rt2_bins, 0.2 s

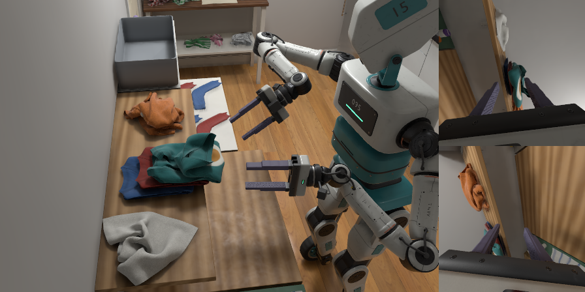R 506 -125 1133, 86 5 -50, -47 42 -77, 66. L 567 128 1161, 95 -31 -1, 1 0 100, 70. Base. Camera 910 889 2006, -23 -71 -66, -95 31 0

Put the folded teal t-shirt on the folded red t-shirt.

0 136 142 132 116 111 133 123 132 126 127 128 128 124 115 128 128 128
